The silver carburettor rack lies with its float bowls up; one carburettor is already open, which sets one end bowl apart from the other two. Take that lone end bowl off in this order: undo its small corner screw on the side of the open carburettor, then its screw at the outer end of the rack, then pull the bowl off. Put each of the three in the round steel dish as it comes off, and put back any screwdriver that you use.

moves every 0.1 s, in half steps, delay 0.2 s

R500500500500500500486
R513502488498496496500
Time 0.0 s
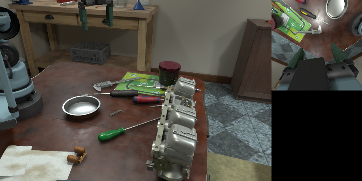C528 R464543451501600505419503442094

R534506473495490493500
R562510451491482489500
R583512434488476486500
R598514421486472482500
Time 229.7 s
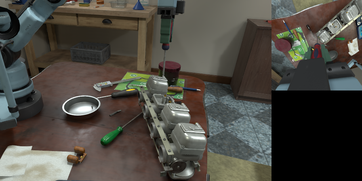C528 R525546415500599487455489411031

R501498497499622481500
R501498497498620479500
R501500497498620479500
R501500497499622481500
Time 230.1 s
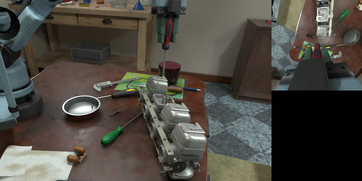C528 R525546415502599485403498476031

R499498498500614483500
R499498498499574487500
hold
hold
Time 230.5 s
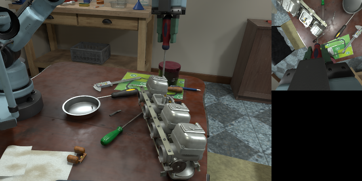C528 R525545414501599483418511556031

R500500500500500500500
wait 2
R498508501500502500500
R498514501501494502500
R498512501501454508500
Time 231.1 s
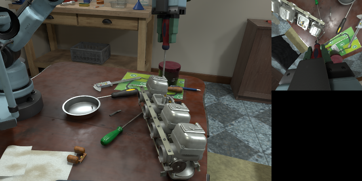C528 R525546414502598482426513566031

R499504503502410516500
R499504503502384521500
R499504503502380521500
R498504501502380521500
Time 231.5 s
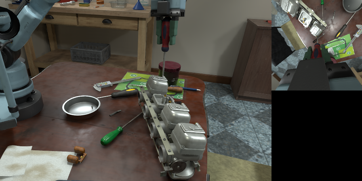C528 R525547414502599483409509541031

R498504501502378521500
R498504501503378523500
R498504501502378521500
R497502499502378521500
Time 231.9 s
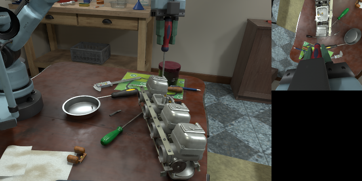C528 R525547415502599485409495458031

R497502499502380521500
R497502499502378521500
R497502499502378521500
R497502499503378523500
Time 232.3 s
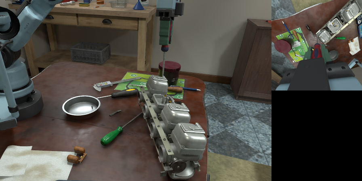C528 R524547415499599487473487405031

R499502498503378523500
R499502498502378521500
R499502498502378521500
R499502498502378521500
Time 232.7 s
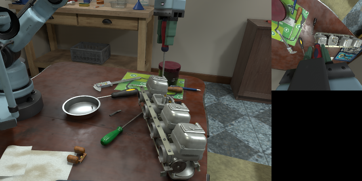C528 R524547415496599486556491418031

R499502498502378521500
R499502498502378521500
R501502497502378521500
R502502499503378523500
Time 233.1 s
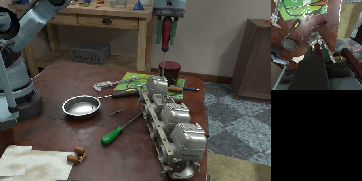C528 R524547414495599484599503489031

R502502499502388521500
R500502500502426514500
R499502498502470506500
hold
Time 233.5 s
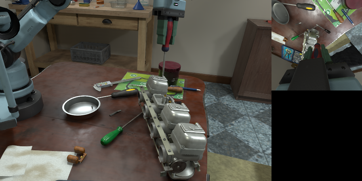C528 R524547414496598481573515566031

hold
hold
R501496502
R503490501500508500500
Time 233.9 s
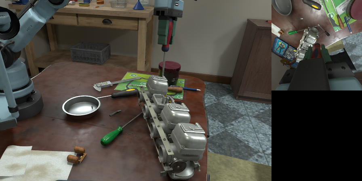C528 R524547414497598481564516575031

R501490502500548494500
R498494501498592486500
R498498501497614482500
R498500501496618480500
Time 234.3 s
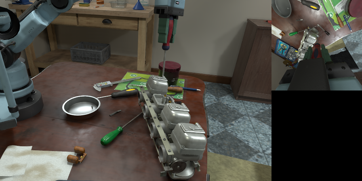C528 R524546414496598482573515567031

R498500501496620480500
R499500503499622481500
R499500503499622481500
R501500502499620481500
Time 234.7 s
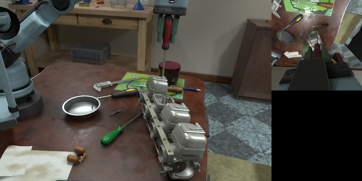C528 R524546414495598483600503491031

R501500502498620479500
R501500502498620479500
R501500502499620481500
R501498502499620481500
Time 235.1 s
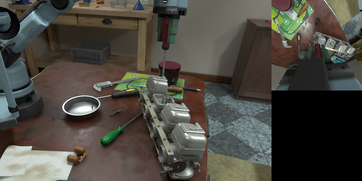C528 R524546415496599487558491419031

R503498501499622481500
R503500501496622480500
R503500501497620482500
R503500501499620481500
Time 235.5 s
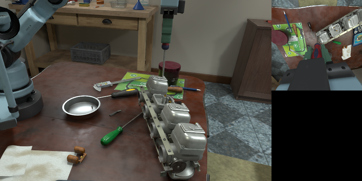C528 R524546415499599488475488404031

R502498499498620479500
R501498497498620479500
R501498497498620479500
R501500497499620481500
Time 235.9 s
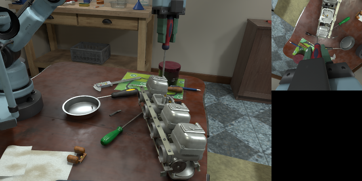C528 R525546415501599486410495457031

R502500499499620481500
R499500498497612482500
R499498498497572488500
R500498500498530496500
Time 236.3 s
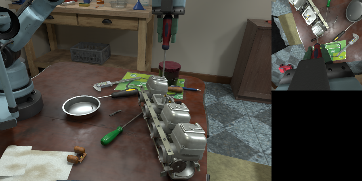C528 R525546415502599484408508539031

R500500500500506500500
R500500500
hold
R500504500
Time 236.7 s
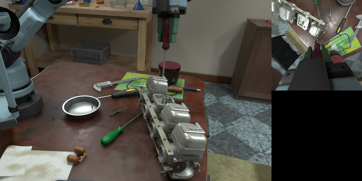C528 R525546414501598482426513566031

R497512499501502497500
R497512499501476502500
R497506499502430510500
R500504500500394517500
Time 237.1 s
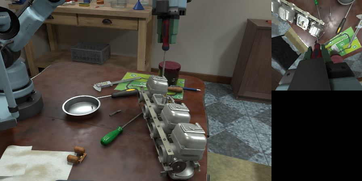C528 R525547414501598482427513567031

R501504502501380519500
R501504502502378521500
R498504501502378521500
R498504501501378519500
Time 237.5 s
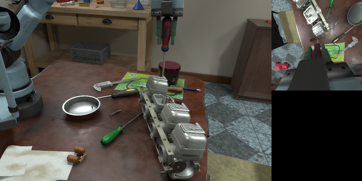C528 R525547415503599484401504511031

R498504501501378519500
R498504501502378521500
R497504499500376522500
R497504499502376521500
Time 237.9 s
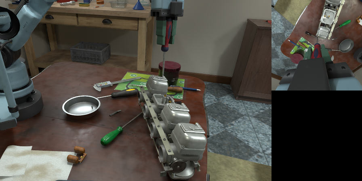C528 R524547415502599487426492433031

R499502498502378521500
R499502498500378522500
R499502498499376520500
R499502498501376519500
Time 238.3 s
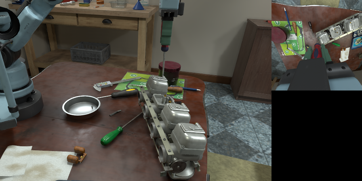C528 R524547415498599488505488401031

R499502498501378519500
R499502498501380519500
R499502498499378520500
R501502497500378522500
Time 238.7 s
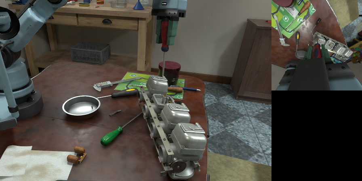C528 R524547414496599486579494439031

R501502497500378522500
R501502497502378521500
R502502499501378519500
R502498499500402517500
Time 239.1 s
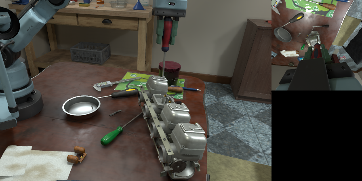C528 R524547414496598483598507520031

R503492501499450509500
R503488501499510498500
R501492502500570489500
R498498501500606483500
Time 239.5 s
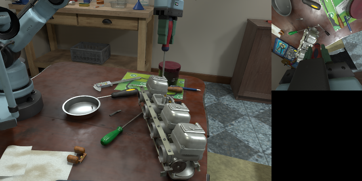C528 R524546414497598481564516575031

R498500501499618481500
R498500501499620481500
R498498501499620481500
R499500503499622481500
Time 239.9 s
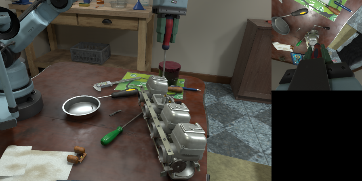C528 R524545414496598483597508523031

R499500503499620481500
R501500502499620481500
R501500502498620479500
R501500502499620481500
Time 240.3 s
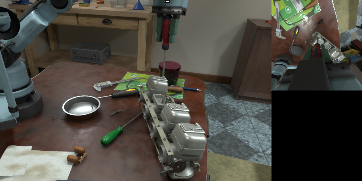C528 R524546414496599486581495442031

R502500504499620481500
R503498501501622480500
R503498501498622479500
R502500499499622481500
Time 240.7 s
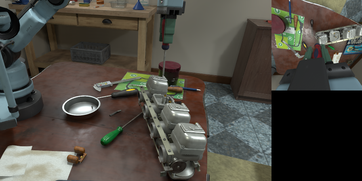C528 R524546415498599487508488401031

R503500501499620481500
R502500499498620479500
R502498499498620479500
R502498499501620480500
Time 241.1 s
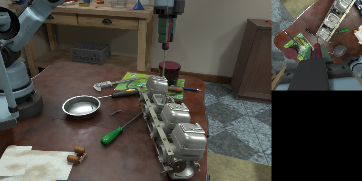C528 R525546415501599487429491430031

R501498497501622480500
R501500497499622481500
R501500497499620481500
R499500498498594484500
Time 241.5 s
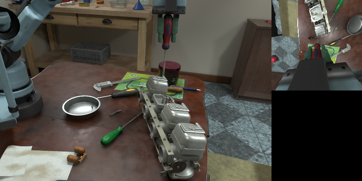C528 R525545415502599485400504508031

R499498498499550492500
hold
R500500500500502500500
hold
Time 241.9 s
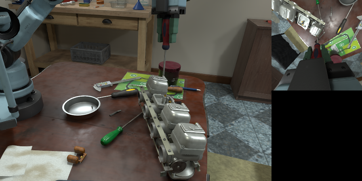C528 R525545414502598482426513565031

hold
R500506500500502500500
R498512501501494502500
R498512501501456508500
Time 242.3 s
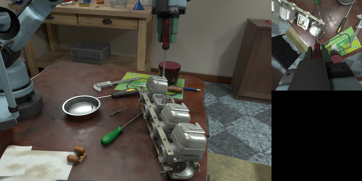C528 R525546414502598482426513566031

R498504501502414514500
R499504503501392519500
R499504503501386519500
R498504501501386519500
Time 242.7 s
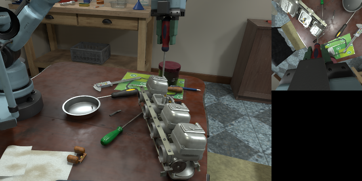C528 R525547414502599483410509543031

R498504501504386520500
R498504501502386521500
R498504501501384519500
R498504501501384519500
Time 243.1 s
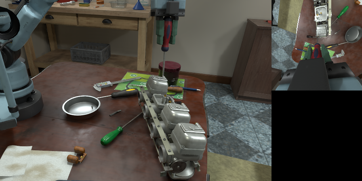C528 R525547415502599486407497464031

R497502499502384521500
R497502499501386519500
R497502499503394518500
R500496500501430513500
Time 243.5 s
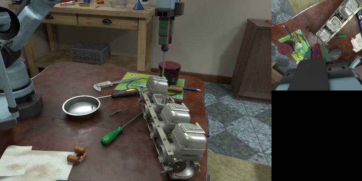C528 R524547415500599487463488408031

R503490501500470506500
R503490501
hold
hold
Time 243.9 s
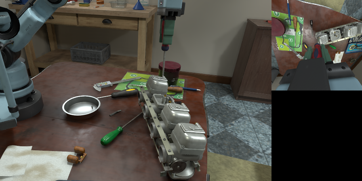C528 R524546415497599487514488402031

hold
R486498514503500490506
R473498530504500483500
R469506534505498476500
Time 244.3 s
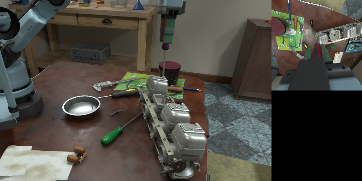C528 R524546415498599487514488402031

R472518527509498468500
R472530520511498463500
R476540516512498456500
R492560512515496446500
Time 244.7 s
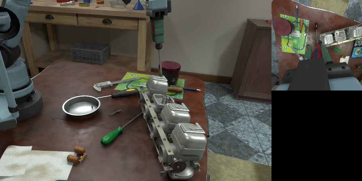C528 R518548421518598493513490401032

R505580507516496439500
R510584503517498441500
R513580501515498446500
R513576501511498459500
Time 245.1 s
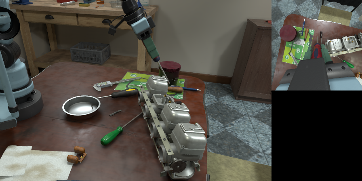C528 R517562423554584503512496401032

R510574498508498471500
R506568498504500483500
R500564496
R494558496502500504500
